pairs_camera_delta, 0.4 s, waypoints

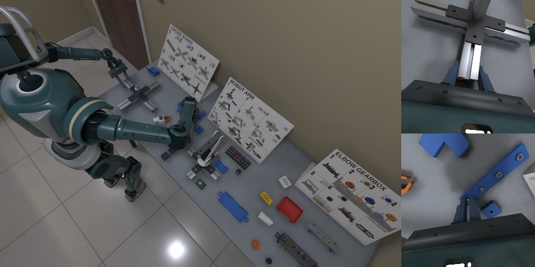R -68 -63 1299, -6 45 89, 97 -19 16, 8. L -481 -327 1414, 49 78 39, -70 61 -36, 40. Base. Camera 1158, 5 -45 -89

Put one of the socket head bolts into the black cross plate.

R: position x=-6 y=-15 z=-27 rotation rx=+0.4 ry=-0.2 rz=-1.6 grip=-8 | L: position x=+0 y=+0 z=+0 rotation rx=-0.3 ry=-0.2 rz=+0.2 grip=-12 | base forward=+0 left=+0 turn_left=+0.0
